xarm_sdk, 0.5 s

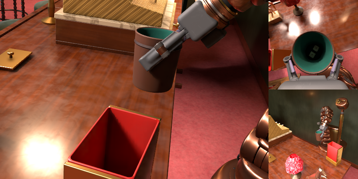R 376 117 243, 62 -10 -78, -24 -97 -7, 82. Camera 355 679 470, 8 -88 -47, -98 -15 11
arm.set_servo_cartesian([376.4, 116.6, 243.0, -174.7, -38.6, -17.4])
arm.set_gripper_position(730)

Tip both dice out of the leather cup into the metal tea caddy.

arm.set_servo_cartesian([358.5, 133.5, 250.2, -174.0, -37.8, -17.8])
arm.set_gripper_position(575)
